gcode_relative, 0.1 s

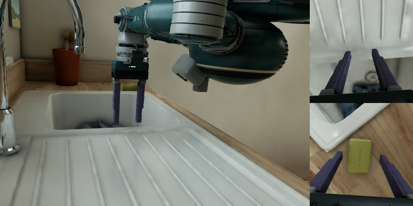R 476 -181 222, 8 28 -96, 99 3 10, 80. L 186 321 208, 0 0 -100, 70 71 0, 45. Camera -131 847 395, 41 -88 -23, -90 -44 7

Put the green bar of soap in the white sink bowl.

T1 G91 G1 X-0.3 Y0.0 Z-8.3 A0.0 B0.0 C-0.3 S80.0
